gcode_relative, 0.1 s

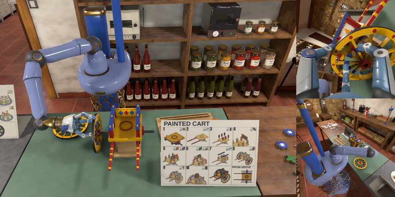R 529 57 172, 0 100 -7, -1 -7 -100, 63, tips 0 -38 146, 35 20 146, -34 21 146. Base. Camera 1360 317 937, -80 1 -60, 2 100 -2

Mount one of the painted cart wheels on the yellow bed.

G91 G1 X0.0 Y2.4 Z-0.2 A0.0 B0.0 C0.0 S47.9
